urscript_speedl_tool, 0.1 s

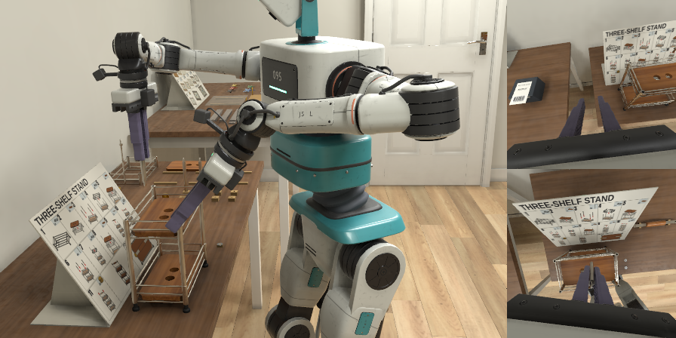R -286 378 1316, 1 100 1, 36 -1 93, 11. L -166 425 1008, -64 77 6, 10 0 100, 32. Base. Camera 729, -1 31 95, 100 4 0

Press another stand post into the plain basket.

speedl(in_tool([-0.033, -0.222, 0.002, 0.01, -0.01, -0.45]), a=5) # right
rq_move(254) # right
speedl(in_tool([0.000, 0.000, 0.000, 0.00, 0.00, 0.00]), a=5) # left
rq_move(190) # left
set_base([0.000, 0.000, 0.00])
